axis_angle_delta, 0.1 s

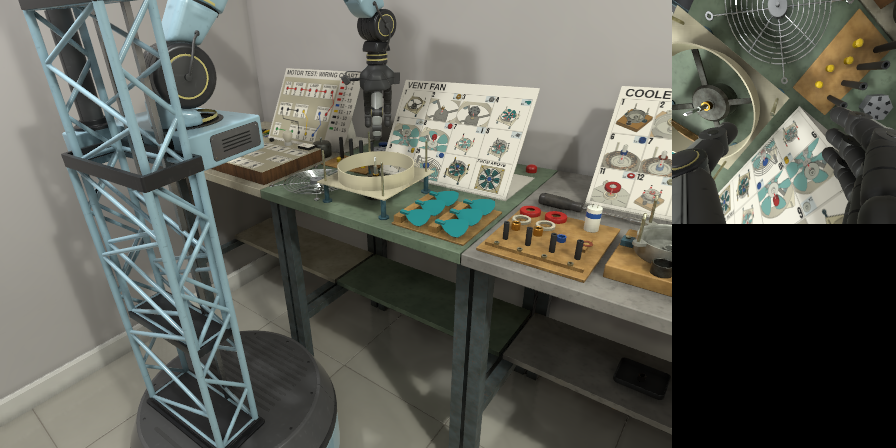R 587 -167 963, -3 1 -100, 84 54 -2, 116, tips 0 -73 176, 30 66 178, 0 66 178, -30 66 178. Camera -541 -923 1322, 68 58 -45, 61 -79 -8

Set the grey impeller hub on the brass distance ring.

position: 5.0 3.8 -0.9; rotation: 0.00 -0.07 1.00 12.1; gripper: 9.9; thumb: 0.0 0.7 0.0; index: 0.0 -1.1 0.0; middle: 0.0 -1.1 0.0; ring: 0.0 -1.1 0.0
